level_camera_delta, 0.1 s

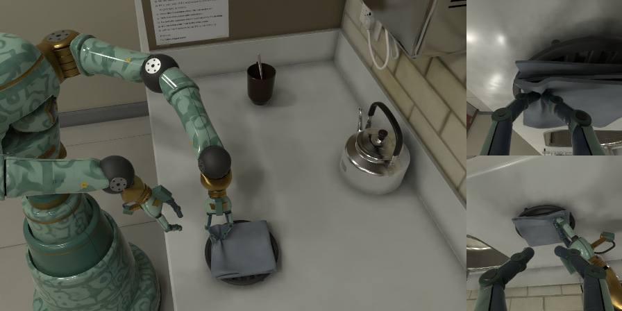R -110 732 514, 56 83 2, -3 0 100, 19, tips 0 -15 96, 0 15 97. L -29 832 544, 6 90 -44, 99 0 12, 0, tips 0 3 97, 0 -8 97. Camera 868, 0 73 69, 100 0 0

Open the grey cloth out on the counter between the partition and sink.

R501501501500500500501t500500500i500500500 L503494500498500499501t500483490i500524486
